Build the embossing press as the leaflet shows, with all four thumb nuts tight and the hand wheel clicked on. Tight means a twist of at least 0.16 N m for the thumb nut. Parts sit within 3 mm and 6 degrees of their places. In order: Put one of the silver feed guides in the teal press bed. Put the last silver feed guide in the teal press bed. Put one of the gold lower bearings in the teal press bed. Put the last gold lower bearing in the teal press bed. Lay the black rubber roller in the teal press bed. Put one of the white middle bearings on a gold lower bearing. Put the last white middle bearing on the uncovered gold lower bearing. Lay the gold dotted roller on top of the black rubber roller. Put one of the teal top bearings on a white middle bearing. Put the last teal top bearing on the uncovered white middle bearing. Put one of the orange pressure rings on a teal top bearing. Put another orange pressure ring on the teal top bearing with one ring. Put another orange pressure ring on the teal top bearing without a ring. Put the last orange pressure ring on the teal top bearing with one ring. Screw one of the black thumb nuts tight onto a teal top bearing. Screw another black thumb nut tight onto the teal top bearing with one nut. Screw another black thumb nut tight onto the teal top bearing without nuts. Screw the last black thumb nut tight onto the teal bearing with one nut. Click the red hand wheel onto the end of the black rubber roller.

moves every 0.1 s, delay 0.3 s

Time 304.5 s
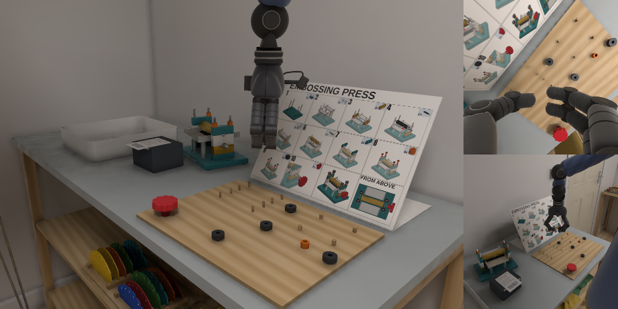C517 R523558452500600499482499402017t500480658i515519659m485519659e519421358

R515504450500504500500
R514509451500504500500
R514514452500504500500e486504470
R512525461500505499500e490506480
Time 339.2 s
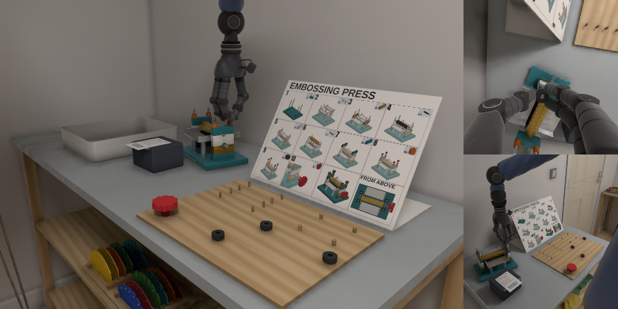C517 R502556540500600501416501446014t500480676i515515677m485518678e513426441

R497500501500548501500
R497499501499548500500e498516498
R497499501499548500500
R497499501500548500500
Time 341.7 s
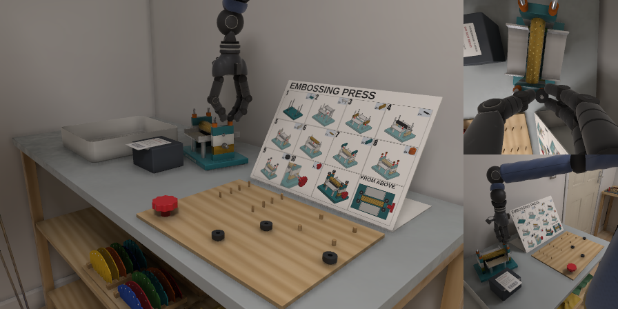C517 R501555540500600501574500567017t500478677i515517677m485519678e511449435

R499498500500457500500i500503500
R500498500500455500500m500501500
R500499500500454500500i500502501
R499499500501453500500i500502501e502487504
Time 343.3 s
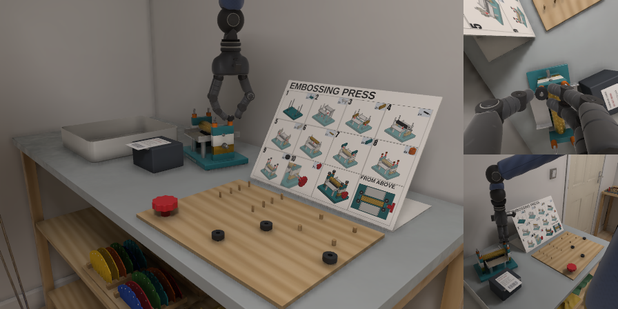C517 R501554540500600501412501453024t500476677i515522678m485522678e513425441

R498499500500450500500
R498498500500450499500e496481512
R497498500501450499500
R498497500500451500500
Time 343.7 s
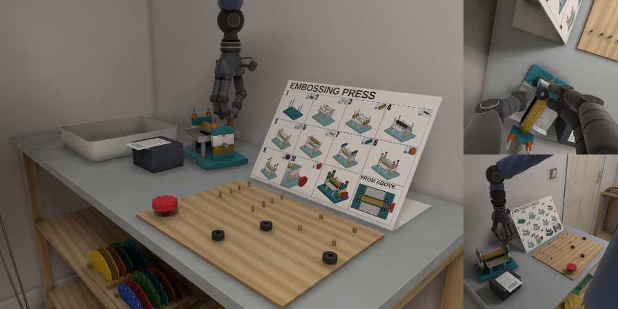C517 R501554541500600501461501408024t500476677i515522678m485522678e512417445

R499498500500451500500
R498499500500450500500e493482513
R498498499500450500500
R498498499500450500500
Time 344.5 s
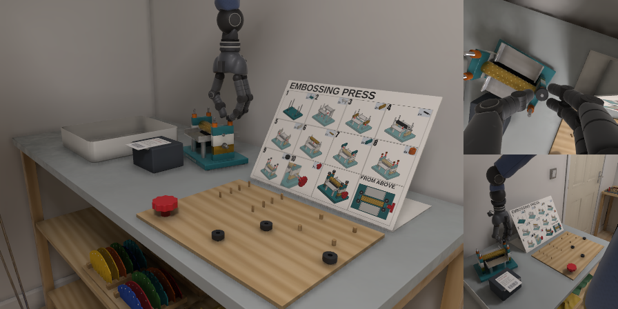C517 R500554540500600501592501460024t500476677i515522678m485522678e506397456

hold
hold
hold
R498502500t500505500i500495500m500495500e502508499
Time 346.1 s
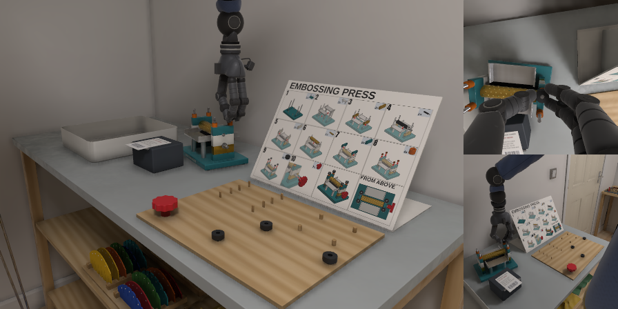C517 R501556541500600501534501406013t500481676i515516678m485518678e511412448

R498499500500545500500e501518496
R498499500500542500500e500510500
R497499500500543500500
R497499500500546500500e501518494
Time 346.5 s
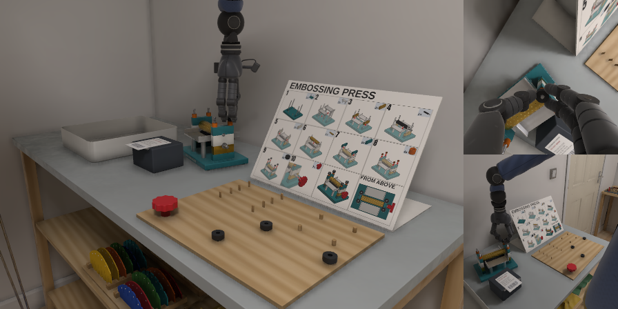C517 R502556541500600501460501408013t500481676i515516678m485518678e512421444

R497499500500548501500
R497499500500548501500
R497499500500548500500e499517498
R497499500499548500500
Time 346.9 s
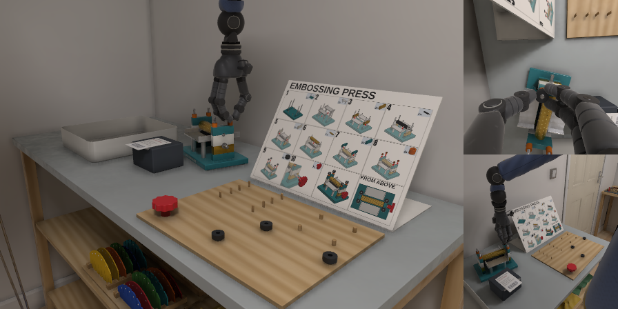C517 R502556540500600501407500464013t500481676i515516678m485517678e513427441

R497499501500548500500
R497499501500549500500
R497499501500549500500e498516498
R497499501500548500500
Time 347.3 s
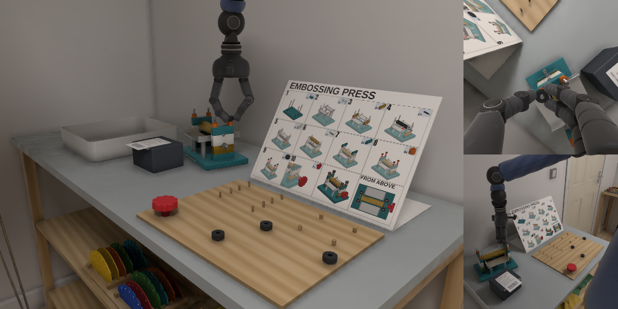C517 R502556540500600501404500529013t500481676i515516678m485517678e513434438

R497499502500548500500
R497499502500548500500
R497499502500548500500e497514499
R497499502500549500500
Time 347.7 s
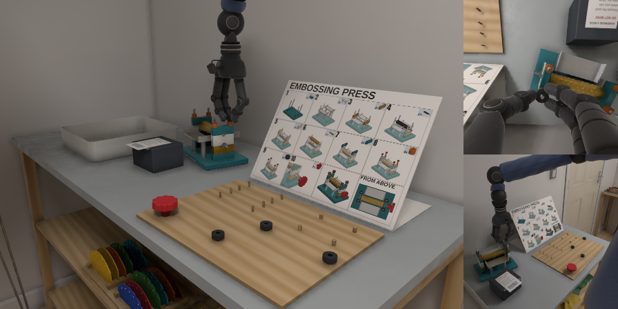C517 R501556539500600500458500591013t500481676i515516678m485517678e512441436

R497499502500548500500
R498499502500547500500e497512499
R498499502500547500500
R498499502500546500500
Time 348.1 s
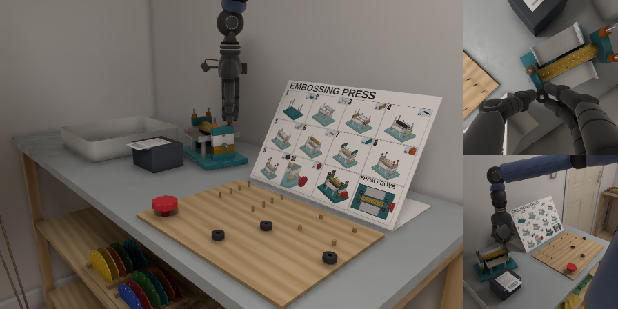C517 R501556539500600500531500595013t500481676i515516678m485517678e511448435

R498499502500544500500
R498499501500528500500
R498499501500510500500
hold
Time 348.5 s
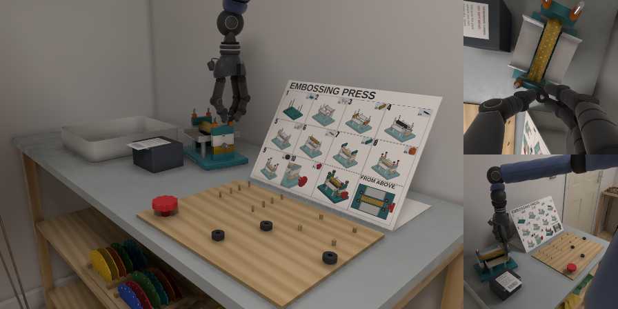C517 R501556540499600500583500556013t500481676i515516678m485517678e510453434

hold
R498498501t500508497i500496498m500494498e502492501
R499496501500496500500t500503499i500498499m500498499e504484502
R499494501500480500500t500499500i500501500m500501500e504480504
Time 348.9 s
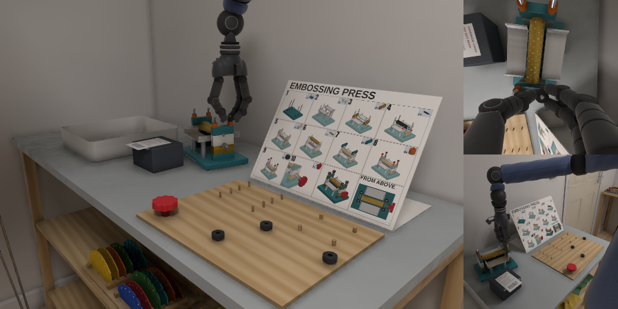C517 R501556540499600500585500552013t500481676i515516678m485517678e510454434

R499493500500463499500t500498500i500502500m500502500e504479503
R499493500501456499500t500497500i500503500m500503500e505471505
R499496499500454500500t500498500i500504500m500503500e504470506
R500497500500454500500e501481508
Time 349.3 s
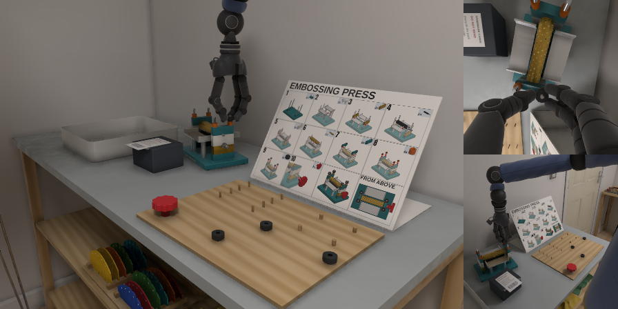C517 R501555540500600500566500575017t500479677i515517678m485519678e512445436

R500498500500453500500i500503500
R500499500500453500500e500487506
R499499500500452500500t500499500
R499498500500452500500m500501500
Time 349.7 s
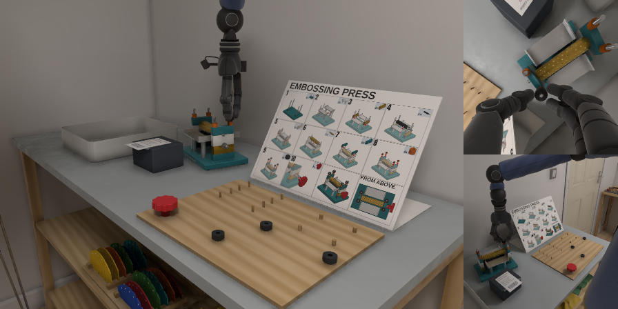C517 R501554540500600501500499600022t500477677i515521678m485522678e513435438

R499498500500452500500e499484508
R500498501500453500500
R499498501501452500500
R499498501501451500500e498482509
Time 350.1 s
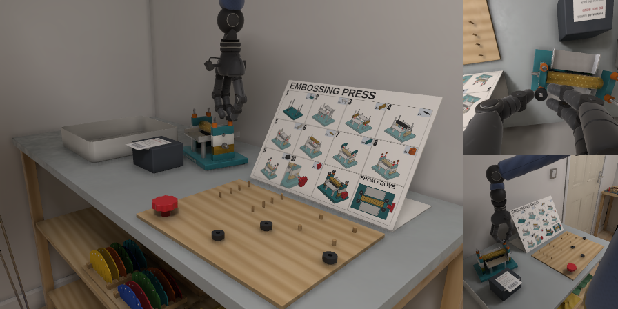C517 R501554540500600500432500574024t500476677i515522678m485522678e513428440

R499498500500453499500e498488507
R498498501500457499500
R498500500500458500500
R500496502501455500500
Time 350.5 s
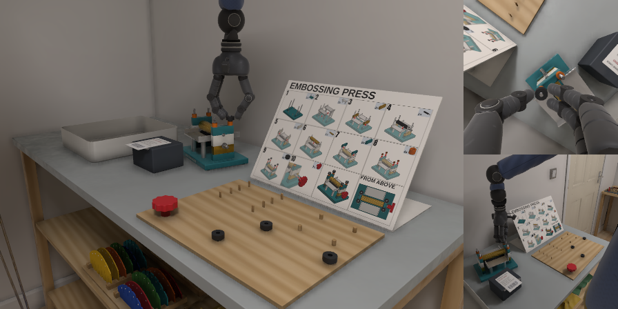C517 R501555540500600500400500500024t500476677i515522678m485523678e512420443

R498499500500456500500
R498498500500472499500
hold
R499499500500499500500
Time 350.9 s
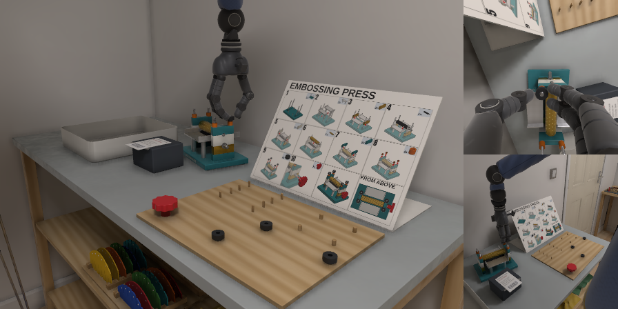C517 R501554541500600501420501440024t500476677i515522678m485523678e511415446

hold
hold
R498502500t500505500i500497501m500496500
R498504500500501500500i500496501m500495500
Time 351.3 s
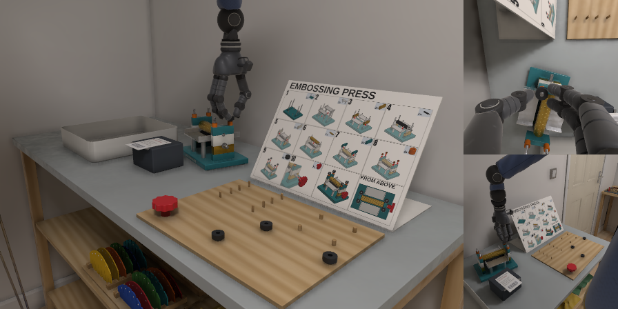C517 R501554540500600501422501437024t500476677i515522678m485523678e511414446

R498503500500506500500t500506500i500495500m500495500
R498501500500513500500t500500499i500494500m500495500e500508500
R498500500500527500500i500499500m500495500
R498500500500541500500t500502500i500499500m500499500
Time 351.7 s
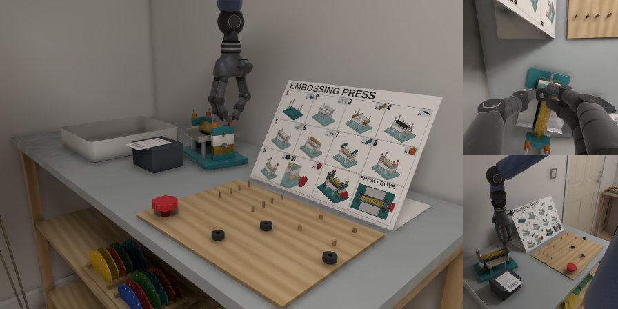C517 R501556541500600501419501441016t500480677i515519679m485518678e511415446

R499500499500548500500t500514496i500491497m500493497e502520493
R499499499500549500500t500525490i500483493m500485493
R498499500500548500500t500532484i500476489m500478490
R497499500500548500500t500530484e500520496
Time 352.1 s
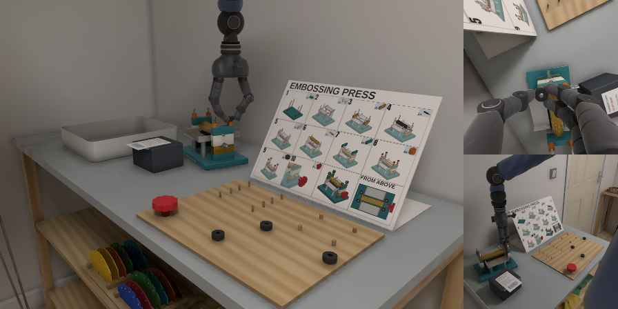C517 R501556540500600501400500493014t500480677i515517679m485516678e512421443

R497499500499548500500i500476489
R496498500500548500500
R496498500500548500500e499519496
R497498500500545501500e499515498
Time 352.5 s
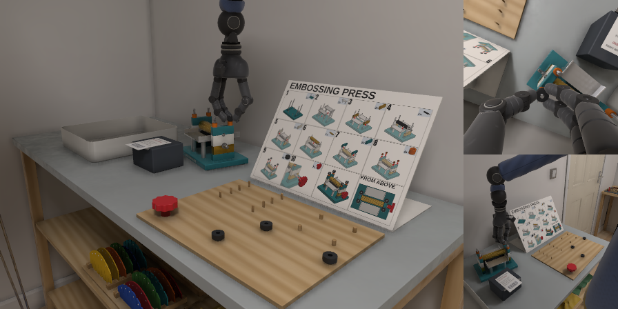C517 R502556540500600500422500562011t500482676i515516678m485515677e513429440

R496498501500534500500
R497498501500522500500e499500504
R497498502500517500500e499492506
R497498502500517500500
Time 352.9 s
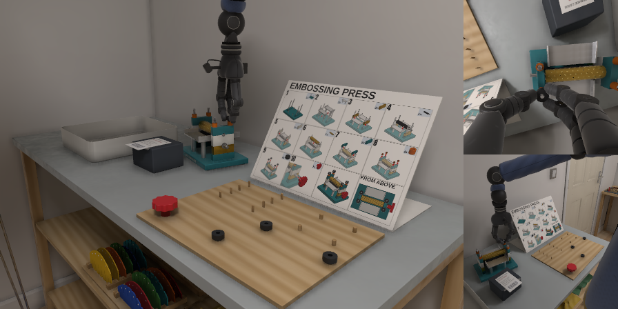C517 R501556539500600501476500597011t500482676i515516678m485515677e513436438

R497498502500517500500
R497498501500516500500e499504501
R497498501500516500500
R497498502500516500500
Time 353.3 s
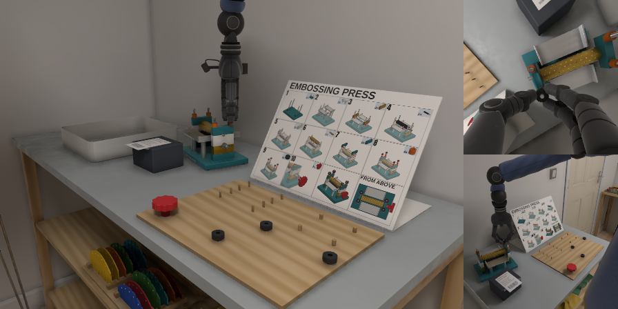C517 R501556539500600500502500600011t500482676i515515678m485515677e513435438

R497498502500512500500e499503502
R497498502500508500500
R497498502500506500500e499496504
R499499500500499500500e499502502
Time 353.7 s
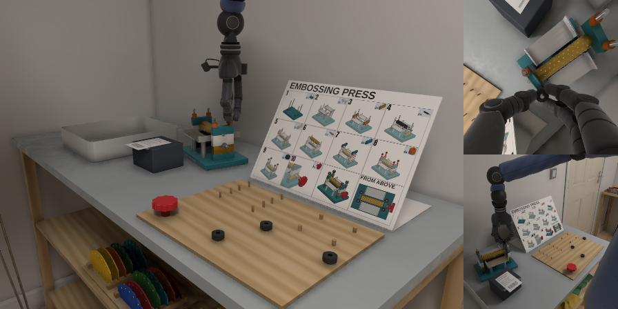C517 R501556539500600500525500597011t500482676i515515678m485515678e513436438

hold
hold
hold
hold
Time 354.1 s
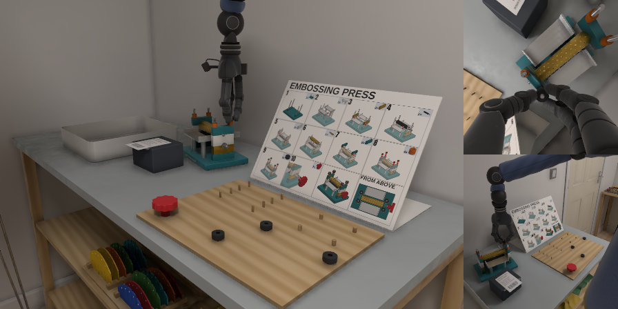C517 R501556539500600500525500597011t500482676i515515678m485515677e513436438

R498498501500503500500
R497498501501505500500
hold
Rt500529485m500478490
hold
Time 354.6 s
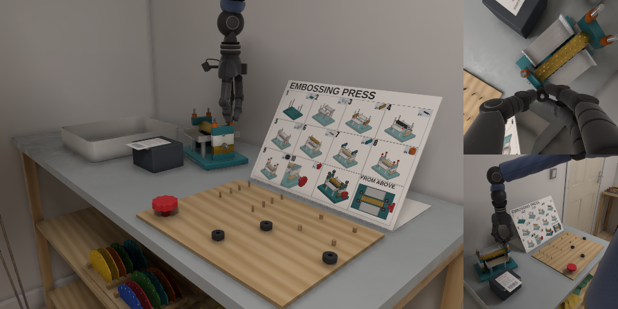C517 R501556539500600501528499596011t500482676i515515678m485515678e513436437

hold
Rt500515494i500488496m500488496
Rt500501500i500499500m500499500
Rt500499500i500501500m500501500
Rt500498500i500503500m500502500
Rt500497499i500504499m500503499
Rt500494499i500507499m500507499
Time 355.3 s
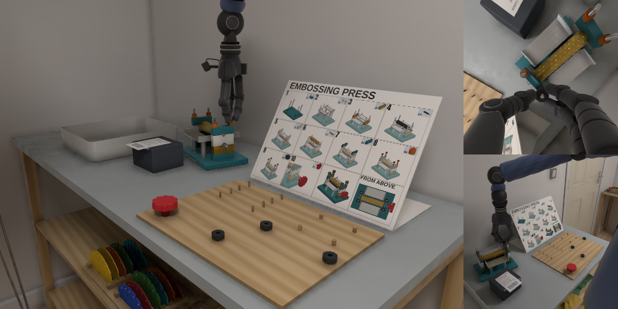C517 R501556539500600501529499596014t500480677i515517678m485517678e513436437

Rt500494500i500507500m500507500
Rt500497500i500504500
Rm500502500
hold
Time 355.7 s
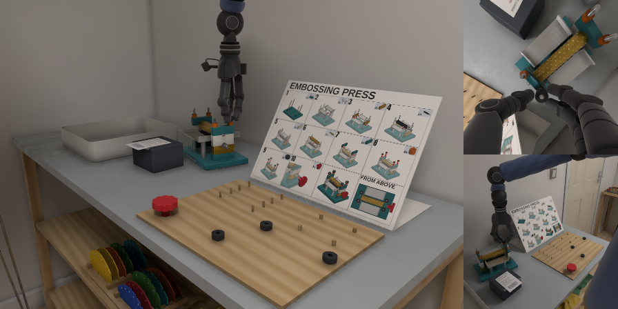C517 R501556540500600501529499596028t500474676i515524678m485524678e513436437

R499489499500499500500e502486502
R499470496500496500500e505467500
R501461485499492500500e508465487
R504467468499490500500e511482469
R507480454500490500500e513495455
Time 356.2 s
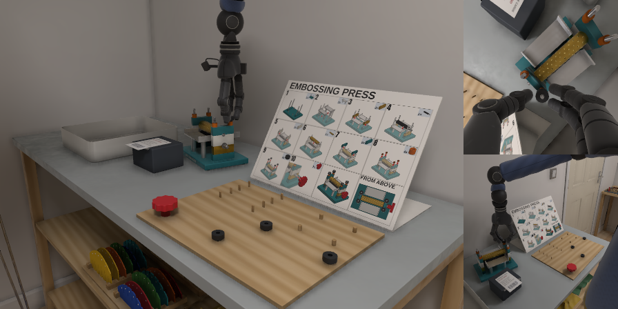C517 R501553539500600501528499596028t500474676i515524678m485525678e514429437

R509493449500491500500
R508503448499492501500
R508507449499493501500
R507509449499493500500e505503455
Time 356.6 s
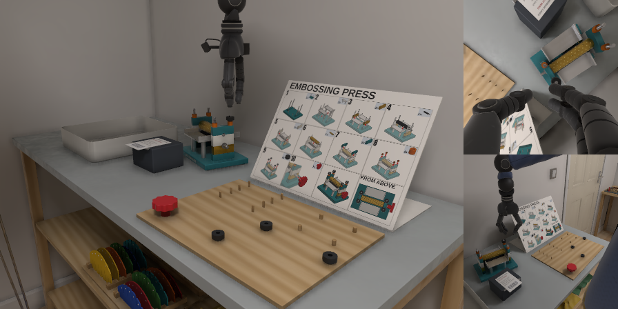C517 R504541521501600502512498599028t500474676i515524678m485525678e520423418

R506510449499493500500e504500453
R507510449499493500500e502501452
R508510448499493500500e500503450
R508509449500492500500e498500452
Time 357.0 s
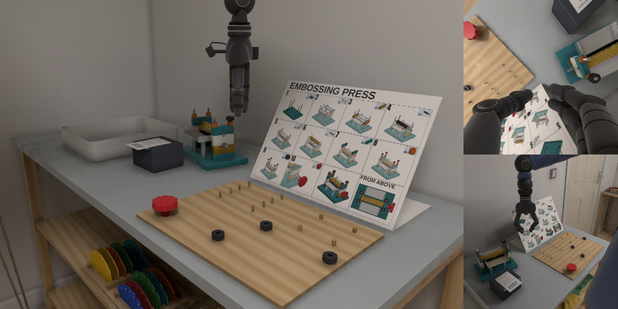C517 R508545501500600501502499600028t500474676i515524678m485525678e522423397

R507511448499492501500
R508509450500493500500
R508510450500493500500
R507510449499493500500
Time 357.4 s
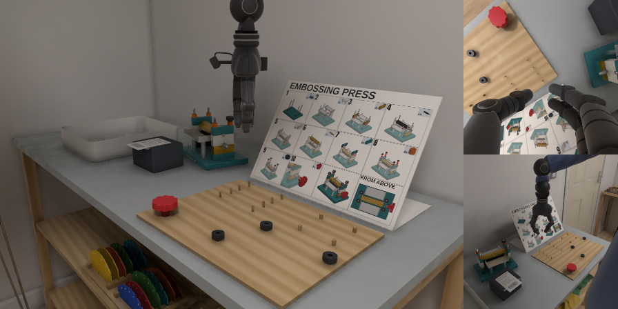C517 R512550477500600501490499599028t500474676i515524678m485525678e522424375

R507510449499493500500e489500454
R507512450500493500500e487500454
R507515451500494500500e486503457
R506522454500493500500e487506465
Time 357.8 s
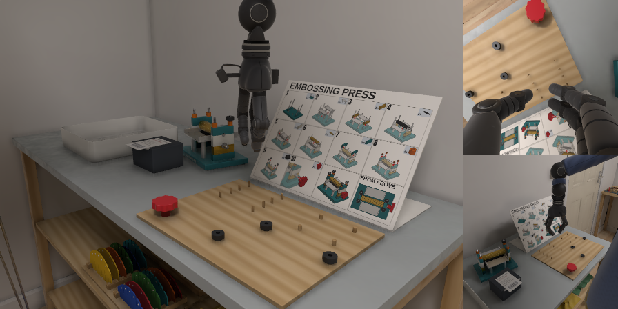C517 R516556452500600500478500597028t500474676i515524678m485525678e518424354

R506530460500490499500e489508473
R504535472500491499500
R501538487500495500500
R499530497
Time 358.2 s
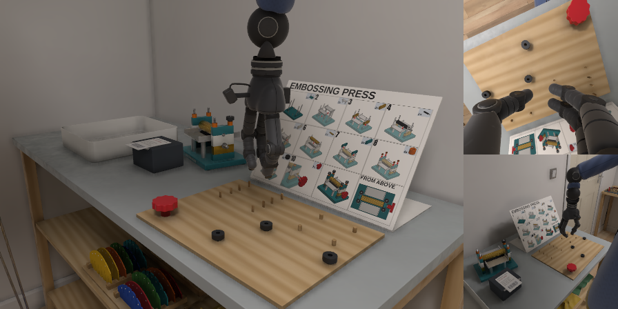C517 R520564433500600501468499595028t500474676i515524678m485525678e512426338

R498513500500499499500
hold
hold
R498498500
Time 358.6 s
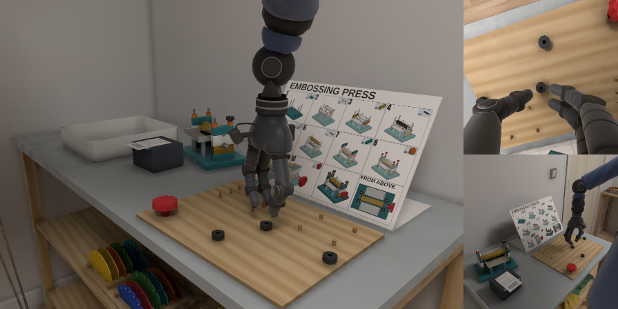C517 R521579428499600500461500592028t500474676i515524678m485525678e512432339

hold
R499499501
R499499502
hold
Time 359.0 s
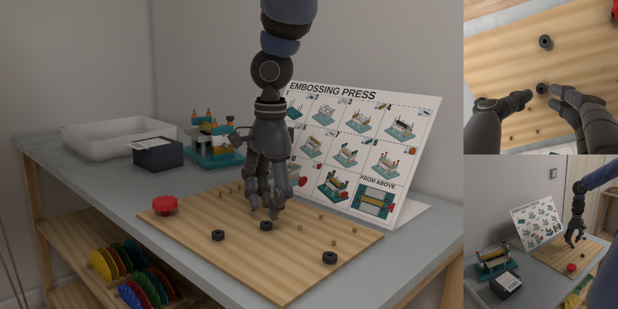C517 R521579428500600501461500592028t500474676i515524678m485525678e512432338

hold
hold
R499505499
R499512498499500500500
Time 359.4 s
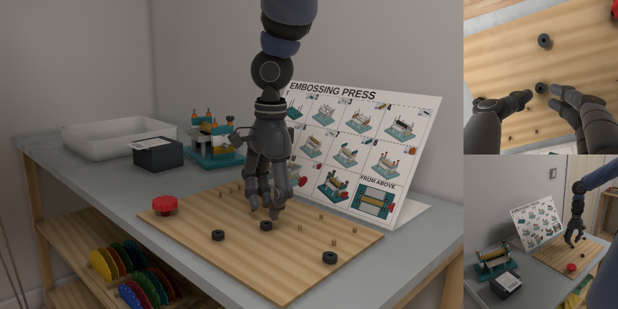C517 R521579428500600500461500592028t500474676i515524678m485525678e512432339

R499514498
R499513500
R498511501e502504507
R498507501e501503504
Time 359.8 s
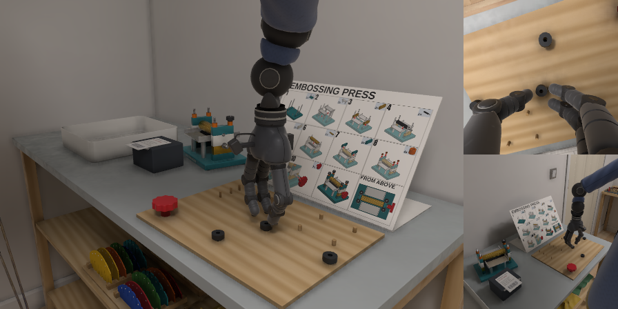C517 R521584428500600499461500592028t500474676i515524678m485525678e512434340

R499502500e500502501
hold
hold
Rt500504499i500498500m500498500
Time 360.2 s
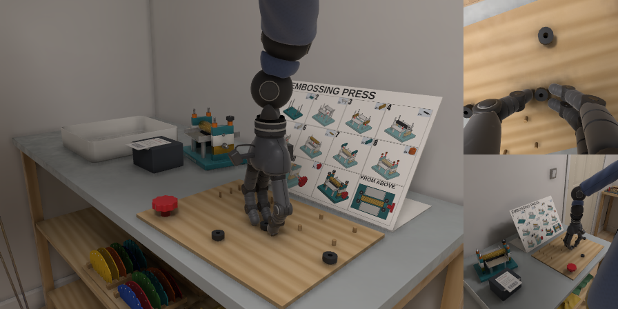C517 R521588428500600499461500592028t500474676i515524678m485525677e513436342

Rt500507498i500495499m500495499
Rt500508498i500494499m500494499
R499498500t500497501i500502501m500501501
Rt500494502i500504501
Rt500494502i500505501m500504501
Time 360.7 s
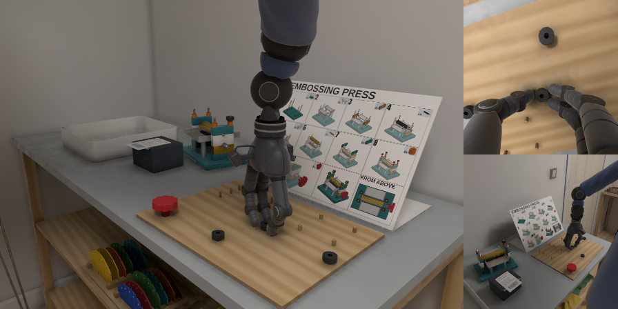C517 R521588428500600500461500592021t500479675i515521677m485522677e513435342

Ri500502501
Rt500499500i500501500
Rt500505500i500495500m500496500
hold
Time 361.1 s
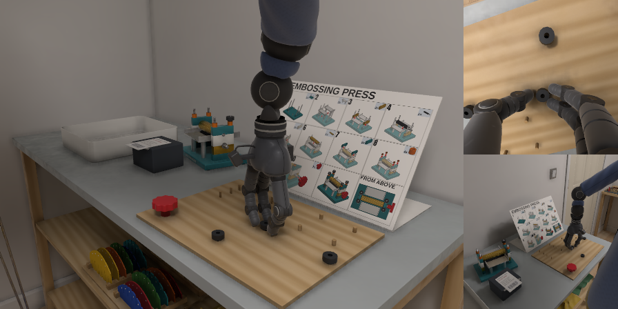C517 R521588428500600500461500592028t500474677i515524678m485525678e513435342

R499500500t500505500i500495500m500495500
Rt500505500i500495500m500495500
Rt500505500i500495500m500495500
R498500500t500500499i500498500m500499500
R498500500t500503498i500498499m500498499
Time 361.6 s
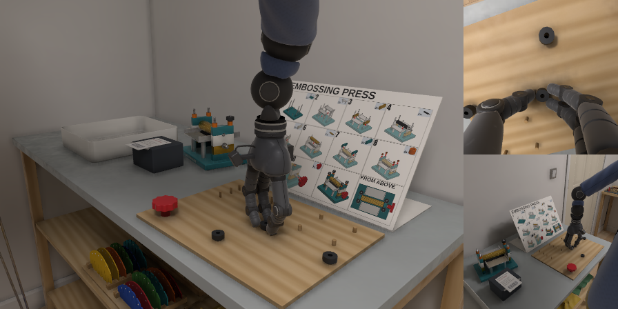C517 R521588428500600500461500592019t500478677i515520678m485520678e513435342

Rt500507497i500496498m500496498
hold
hold
R498492500
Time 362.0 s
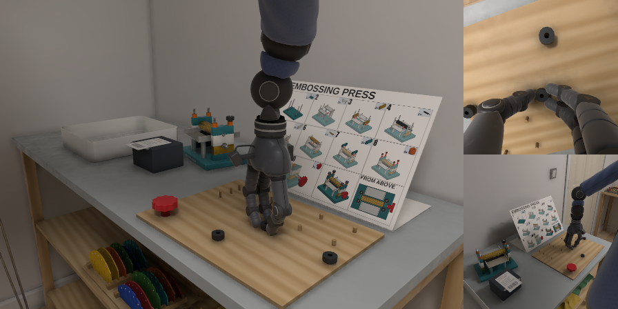C517 R521588428500600500461500592017t500479676i515518678m485519678e513435342

R498484500500499500500
R499480502500495500500
R498480503500490500500
R496478508500486500500
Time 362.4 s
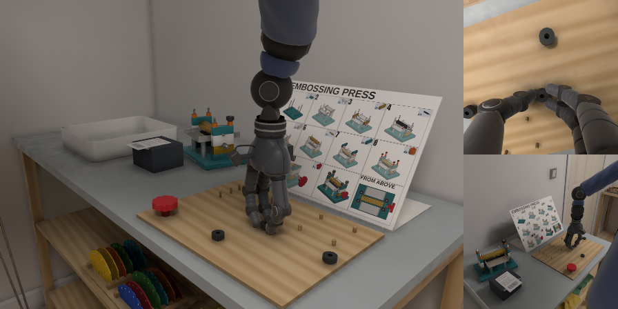C517 R521586427500600500461500592016t500480676i515518678m485519678e512434341

R495476514500483500500
R493476520500482500500
R492477526499483500500e509489520
R489480532499483500500e511490528
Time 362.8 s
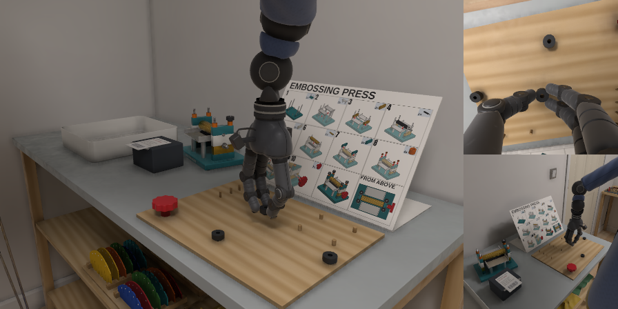C517 R520577430500600500445500584016t500480676i515518678m485519678e513430340

R488481537500482500500
R486483541500482500500
R484485544500483500500
R485487543499483500500e510495541
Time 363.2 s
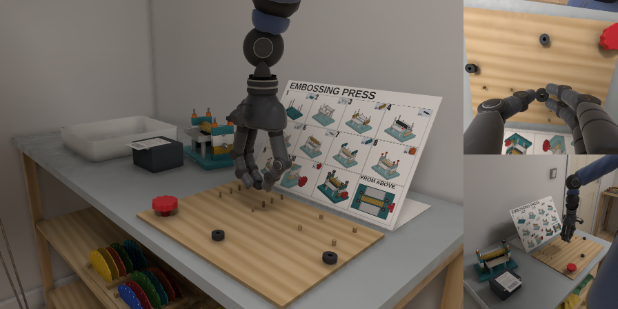C517 R516568442501600500425500566016t500480676i515518678m485519678e517426351

R486488540500483500500e508493539
R487488539500482500500
R487489539500482500500
R487488540500483500500
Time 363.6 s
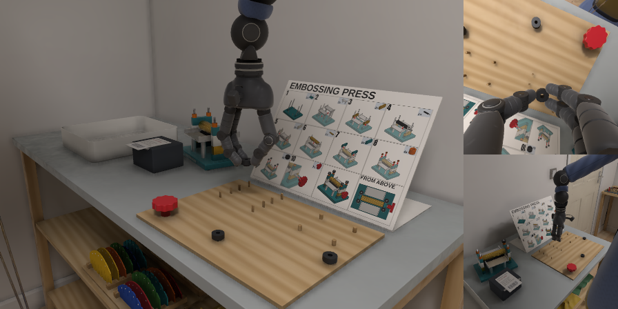C517 R510562461501600500410500543016t500480676i515518678m485519678e521423369

R487488539500483500500
R486489539500482500500e501495539
R486489539501482500500e500494538
R487489539501483500500e499493537
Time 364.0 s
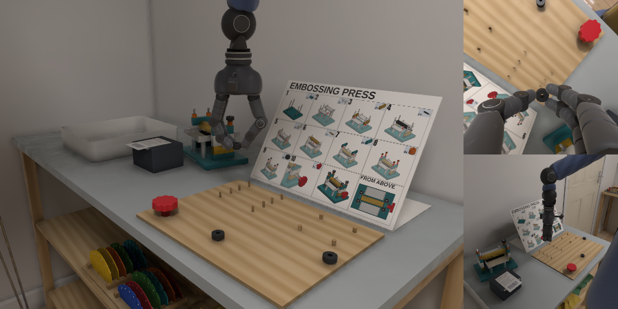C517 R505557479500600500401500517016t500480676i515518678m485519678e523422387

R486489539500483500500
R487487540500482500500
R486489539501482500500
R485488542501484500500
